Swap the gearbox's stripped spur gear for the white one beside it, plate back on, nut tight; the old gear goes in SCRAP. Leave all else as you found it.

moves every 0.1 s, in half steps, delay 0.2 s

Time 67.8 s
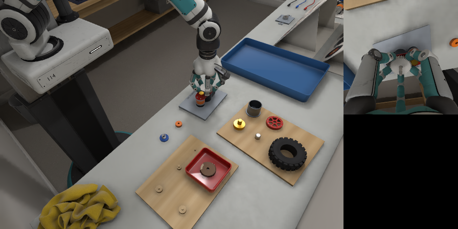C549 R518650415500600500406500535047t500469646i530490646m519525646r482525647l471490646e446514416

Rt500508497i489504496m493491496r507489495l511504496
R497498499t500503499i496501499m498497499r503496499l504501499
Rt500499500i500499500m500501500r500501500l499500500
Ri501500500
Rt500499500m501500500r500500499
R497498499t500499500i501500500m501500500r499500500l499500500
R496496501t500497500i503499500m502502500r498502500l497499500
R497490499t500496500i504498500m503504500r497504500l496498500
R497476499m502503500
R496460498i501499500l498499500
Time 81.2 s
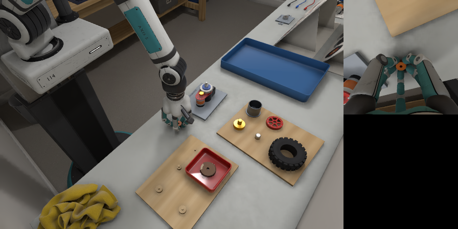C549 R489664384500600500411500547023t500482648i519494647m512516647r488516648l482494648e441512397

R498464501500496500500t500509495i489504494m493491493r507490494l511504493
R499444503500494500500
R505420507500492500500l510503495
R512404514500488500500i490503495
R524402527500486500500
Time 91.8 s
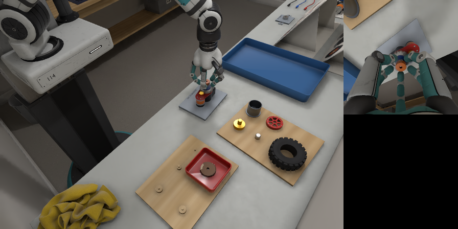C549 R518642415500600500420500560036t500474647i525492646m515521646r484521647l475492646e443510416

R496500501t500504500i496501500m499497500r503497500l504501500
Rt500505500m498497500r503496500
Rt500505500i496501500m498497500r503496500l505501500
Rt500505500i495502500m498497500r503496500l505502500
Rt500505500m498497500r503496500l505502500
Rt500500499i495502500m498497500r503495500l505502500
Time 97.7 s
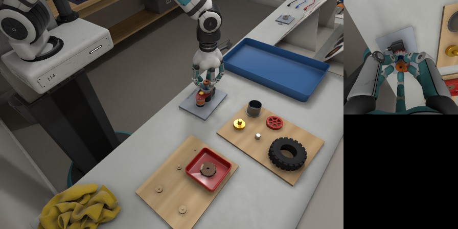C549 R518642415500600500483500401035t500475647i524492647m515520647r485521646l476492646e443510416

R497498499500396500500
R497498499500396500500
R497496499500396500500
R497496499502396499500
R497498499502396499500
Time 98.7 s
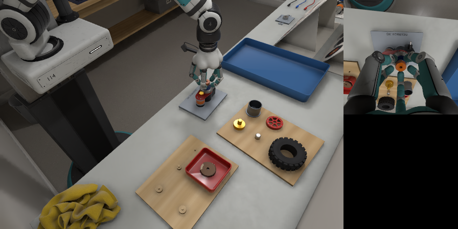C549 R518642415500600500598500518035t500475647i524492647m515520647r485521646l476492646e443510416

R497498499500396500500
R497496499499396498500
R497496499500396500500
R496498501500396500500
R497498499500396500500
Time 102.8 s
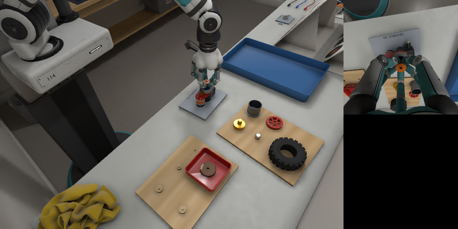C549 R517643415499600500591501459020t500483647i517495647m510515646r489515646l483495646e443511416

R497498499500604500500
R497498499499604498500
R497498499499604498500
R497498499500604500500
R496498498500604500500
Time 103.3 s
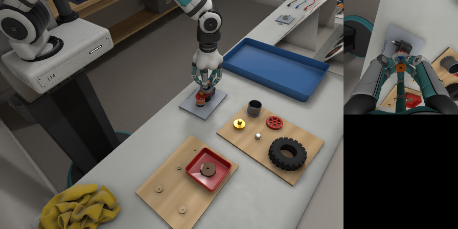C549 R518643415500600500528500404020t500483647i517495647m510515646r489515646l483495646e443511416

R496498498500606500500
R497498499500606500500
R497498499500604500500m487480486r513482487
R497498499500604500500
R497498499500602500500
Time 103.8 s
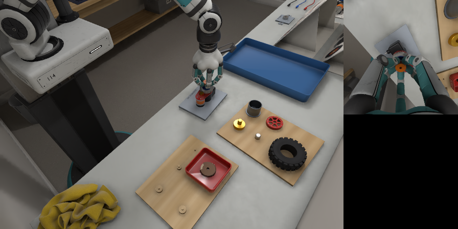C549 R518643415500600500430500429020t500483647i517495647m510515647r489515646l483495646e443511416

R497498499500574500500
R496498501500532500500
Ri478507486m488480486r513483487l519505488
Rt500513493i483506491m491485491r510488492l514503492
R497498499500500500500t500512494i485505492m492486492r509489493l512503493
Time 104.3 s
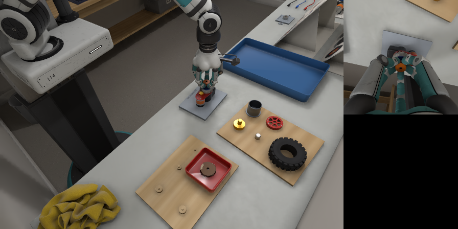C549 R518643415500600500402500482020t500483647i517495647m510515647r489515646l483495646e443510416

Rt500505497i493502496m496493496r504495497l506501497
R497496499t500500499i499500500m499500500r500499500l501500500
Rt500499500i500500499m500501500r500500499l499500500
Ri500500499
Ri500500499m500500499r500501499
Rt500499499i501500499m501501499r499501499l499500499
Rt500494499i505498499m503504499r497505500l495498499
Rt500493499i506498500m504505500r496505501l493498500
R497496499500484500500t500496500i504499500m503503500r497503501l495498501
R497496499500460500500m501501500r499500500l499499501
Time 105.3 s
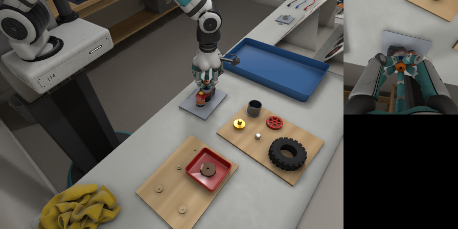C549 R518643415500600500402500482027t500479647i520494646m512518646r487518646l480494646e443510416

R497498499500432500500
R497498499500410500500
R496498501500400500500
R496498501500398500500
R497498499500396500500
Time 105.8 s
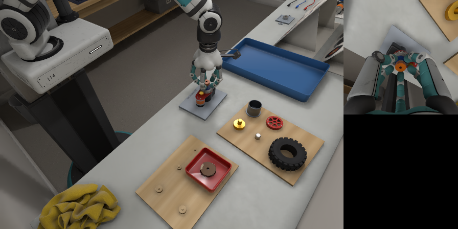C549 R518643415499600500426500433035t500475647i524493646m515521646r485521646l476492647e443510416

R497498499502396499500
R497498499502396499500
R497496499500396500500
R497496499500396500500
R497498499500396500500
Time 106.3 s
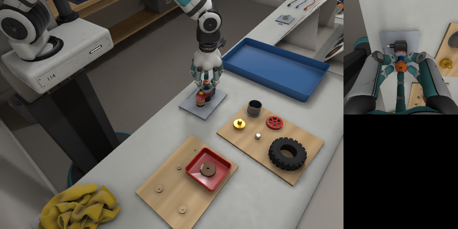C549 R517643415500600500512500401035t500475647i524493646m515521646r485520646l476492647e443510416

R497498499500396500500
R497498499500396500500
R497498499502396499500
R497498499500396500500
R497496499500396500500
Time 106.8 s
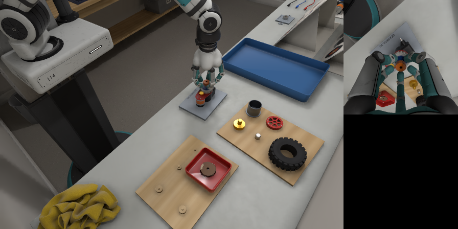C549 R518643415500600500583500445035t500475647i524493646m515521646r485520646l476492647e443510416

R498496501500396500500
R497498499500396500500
R497498499500396500500
R497498499500396500500
R497498499500396500500
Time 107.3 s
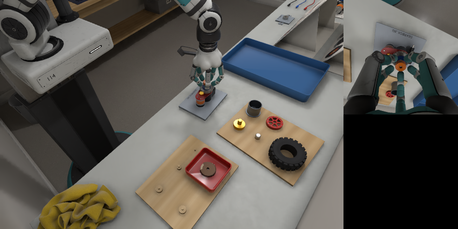C549 R518643415500600500589500546035t500475647i524493646m515521646r485520646l476492647e443510416

R497498499500396500500
R497498499500396500500
R497498499500396500500
R497498499502396499500
R497496499502396499500
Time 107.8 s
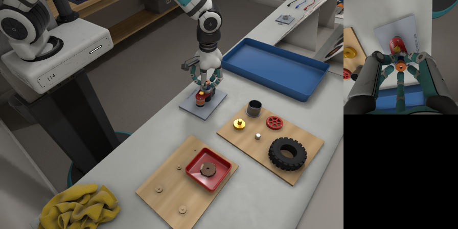C549 R518643415500600500514500599035t500475647i524493646m515521646r485520646l476492647e443510416

R497496499500396500500
R496498501499396498500
R497498502500416500500
R497496499500456500500
hold
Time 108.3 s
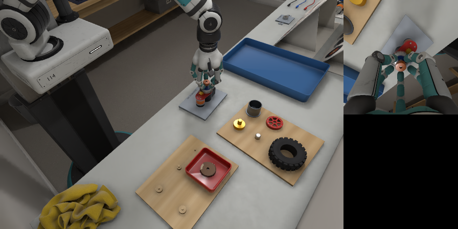C549 R517643415500600500428500569035t500475647i524493646m515521646r485520646l476492647e443510416

R497498499
R497498499500500500500
hold
R497498499
Rt500503500i498500500m499498500r502498500l503501500
R497500499t500505500i496501500m498496500r503497500l504502500
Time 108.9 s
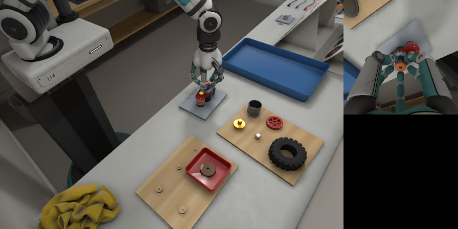C549 R518643415500600500420500560035t500475647i524493646m515521646r485520646l476492647e443510416

Rt500505500m498496500l505502500
Rt500505500i496501500m497496500r503497500l505502500
Rt500505500i496501500m497496500r502496500l505502500
Rt500505500i496501500m497496500r502496500l505502500
Rt500500499i496501500m499500500r499500500l500500499
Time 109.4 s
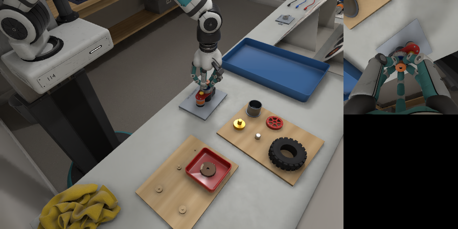C549 R518643415500600500420500560024t500481647i519494646m512516647r488517647l481494647e443510416

Rt500505498i496501498m497496498r503496498l506502497
R496500501500510500500t500511494i488504493m492489492r508489493l514504492
R496500501500532500500t500516491i482506488m488483487r512483488l522507487
R496498501500558500500t500513493i486505491m490486490r509486491l517505490
R497498499500584500500t500513493i485505491m489487491r509486491l518505490
R497498499500598500500t500515492i482506490m487484489r511483489l521505488
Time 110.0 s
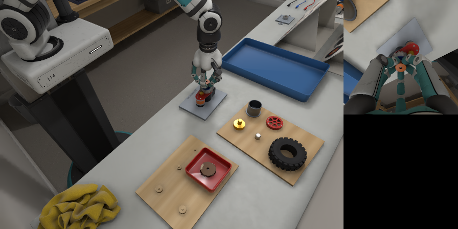C549 R518643415500600500431500572020t500482647i517494646m511514646r490515646l482495647e443510416

R497498499500604500500t500517491i480507488m486482487r512482487l523506486
R498498501500604500500
R498498501500604500500t500517490
R498498501499604498500i480507487l523505486
R498498501499604498500
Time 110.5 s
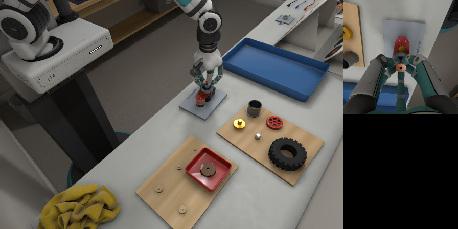C549 R518643415500600500505500600020t500483647i517494646m511514646r490515646l483495646e443511416

R498498501500604500500
R497498499500604500500
R497498499502604499500
R497498499502604499500
R497498499500606500500m485483487r511481488
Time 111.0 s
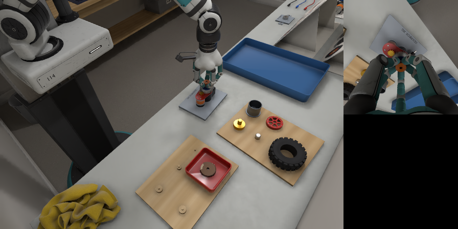C549 R517643415500600500589500545020t500483647i517494646m511514646r490515646l483495646e443510416

R500498500500606500500
R499498498500604500500
R499498498500604500500
R497498499500604500500
R497498499499604498500
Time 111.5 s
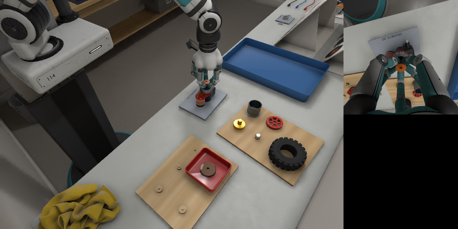C549 R517643415499600500588500452020t500483647i517495646m511515646r489515646l483495646e443511416

R497498499499604498500
R497498499500604500500
R497498499500604500500
R496498498500604500500
R496498498499604498500
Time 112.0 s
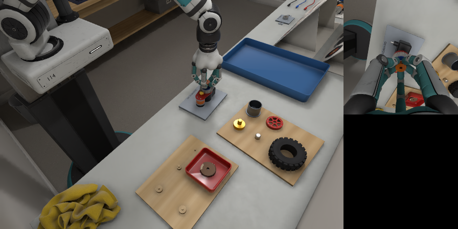C549 R518643415500600500521500402020t500483647i517495646m511515646r489515646l483495646e443511416

R496498498499604498500
R497498499500604500500
R497498499500604500500
R497498499500604500500m487482487r512482487
R497498499500596500500
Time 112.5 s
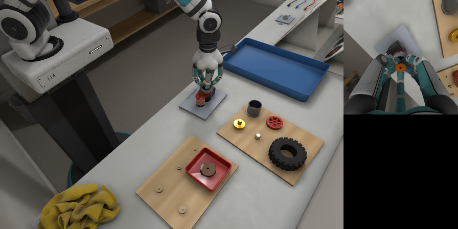C549 R518643415499600500425500434020t500483647i517495646m510515646r489515646l483494646e443511416

R497498499500558500500
R496498501499520498500
hold
hold
R497496499t500510495i488503493m492489493r507489493l514504493
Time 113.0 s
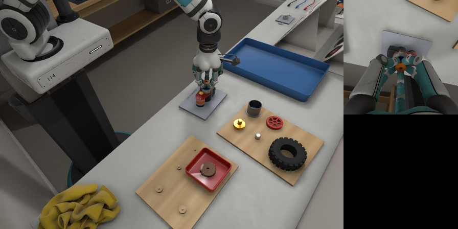C549 R518643415500600500402500482020t500483647i517495646m511515646r489515646l483495646e443511416

Rt500503498i496501498m498497498r502497498l504501498
Rt500499500i501500500m500501500r500501500l500500499
R497496499l500500499
Rm500500499r500500499l500500499
Rt500500499i500500499m500500499r499500500l499500500
Rt500497500i503499500m502502500r498502500l497499500
R497496499500496500500t500493499i506498500m504505500r496505500l494498500
R497496499500478500500l496498500
R497498499500454500500t500497500i503499500m501502500r499502500
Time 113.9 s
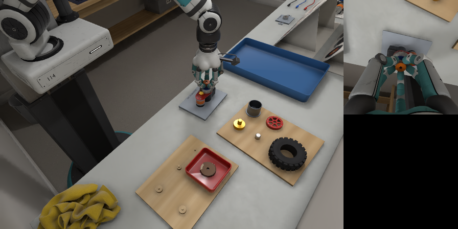C549 R518643415500600500402500482026t500479647i520494646m512517646r487517646l480494647e443510416

R497498499500426500500l499500500
R497498499500406500500
R497498499500398500500
R497498499500396500500
R497498499500396500500
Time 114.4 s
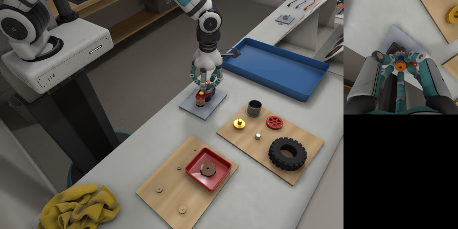C549 R518643415500600500423500436035t500474647i524492646m515520646r485521646l476492647e443510416

R497498499500396500500
R497498499500396500500
R497498499500396500500
R497498499501396502500
R497498499501396502500
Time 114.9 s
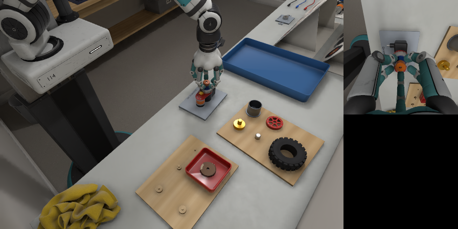C549 R518643415500600499517499402035t500474647i524492646m515520646r485520646l476492647e443510416

R497498499502396499500
R496498501502396499500
R496496501500396500500
R497496499500396500500
R498498501500396500500
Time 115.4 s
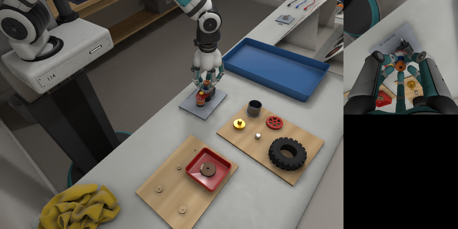C549 R517643415500600500591500458035t500474647i524492646m515520646r485520646l476492647e443510416

R497498499500396500500
R497498499500396500500
R497498499500396500500
R497498499500396500500
R497498499500396500500
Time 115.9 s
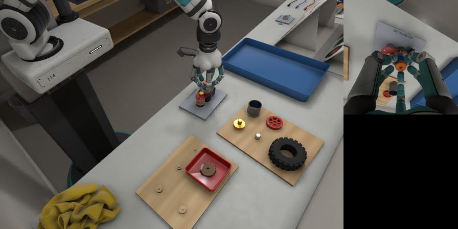C549 R518643415500600500586500550035t500474647i524492646m515520646r485520646l476492647e443510416

R497498499500396500500
R497498499502396499500
R497496499502396499500
R497496499499396498500
R497498499499396498500
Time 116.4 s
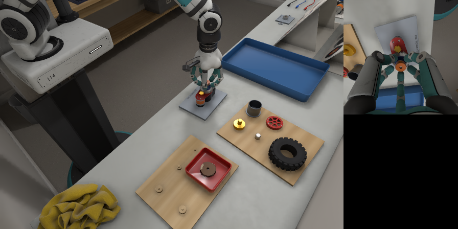C549 R518643415499600500518500598035t500474647i524492646m515520646r485520646l476492647e443511416

R497498502500396500500
R497498499500396500500
R497498499500426500500
R497498499500468500500
hold
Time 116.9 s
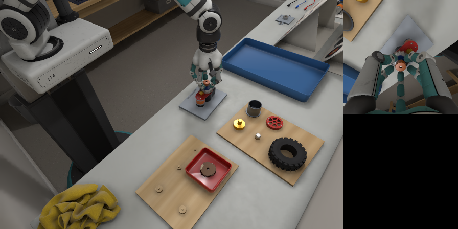C549 R518643415500600500424500565035t500474647i524492646m515520646r485520646l476492647e443510416

hold
Rt500501500l501500500
R497500499t500505500i497501500m498497500r502497500l504501500
Rt500505500i496501500r502496500l505501500
Rt500505500m497496500r503496500l505501500
Rt500505500i496501500m497496500r503496500l505502500
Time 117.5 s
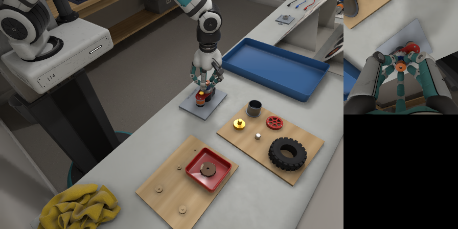C549 R518643415500600500420500560031t500477647i523493646m514519646r486519646l478493647e443511416

Rt500505500i496501500m497496500r503496500l505502500
Rt500501500i496501501m500499500r501498500l505502500
R497498499500504500500t500500499i498501500m500500499r500500499l500500499
R497500499500522500500t500509496i492503495m494491495r506491495l510503494
R496500498500546500500t500516492i483505489m488484489r512484489l519506488
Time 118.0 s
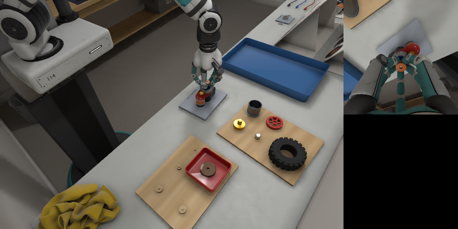C549 R518643415500600500420500560024t500481648i519494647m512516647r488516647l482494648e443511416

R496498501500574500500t500520489i477507484m484479484r515479484l526508483
R496496501500594500500t500516491i481506488m486482487r512482487l522506487
R496496501500602500500t500514492i484506490m488485489r510484489l519505489
R496496501500604500500t500516491i482507489m486484488r511482488l521505487
R497496499500606500500t500518490i480508487m485482486r512480486l524506485
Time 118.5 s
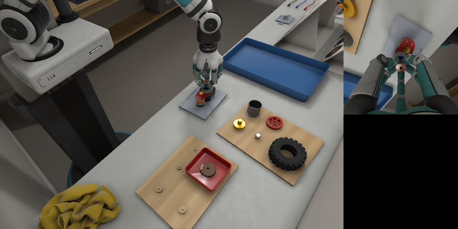C549 R518643415500600500478500597020t500483647i517494646m511514646r490515646l483495646e443511416

R497496499500606500500t500518489i479508486m484481485r513479485l525507484
R497496499500604500500
R497496499500604500500
R497496499500604500500
R498496501500604500500
